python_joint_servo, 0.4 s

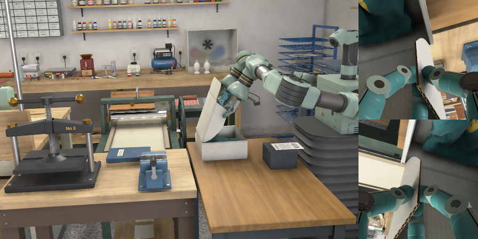R joints 108 33 -85 107 -138 109 141, 574 -132 197, 55 2 -83, 19 97 14, 0, tips 0 -14 144, 5 -1 147, -5 -1 147. L joints 106 19 -82 100 -144 115 145, 573 36 195, 55 -1 -83, -19 97 -14, 0, tips 0 13 145, 5 0 146, -4 -1 146. Torso joints 266. Base. Camera 859 1611 622, -6 -96 -27, -100 7 -3
right.servo_j([1.889, 0.584, -1.478, 1.869, -2.413, 1.902, 2.469])
right.gripper.move(0.000)
right.move_thumb(0.000, -0.014, 0.144)
right.move_index(0.005, -0.001, 0.147)
right.move_middle(-0.005, -0.001, 0.147)
left.servo_j([1.852, 0.332, -1.432, 1.753, -2.520, 2.014, 2.530])
left.gripper.move(0.000)
left.move_thumb(0.000, 0.013, 0.145)
left.move_index(0.005, 0.000, 0.146)
left.move_middle(-0.004, -0.001, 0.146)
torso.move(0.266)
base.move(0.000, 0.000, 0.000)

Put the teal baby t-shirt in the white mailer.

right.servo_j([1.886, 0.586, -1.484, 1.891, -2.433, 1.901, 2.487])
right.gripper.move(0.030)
right.move_thumb(0.000, 0.006, 0.132)
right.move_index(-0.027, -0.016, 0.118)
right.move_middle(0.026, -0.015, 0.119)
left.servo_j([1.849, 0.334, -1.436, 1.775, -2.535, 2.010, 2.541])
left.gripper.move(0.030)
left.move_thumb(0.000, -0.010, 0.131)
left.move_index(-0.026, 0.015, 0.119)
left.move_middle(0.026, 0.015, 0.118)
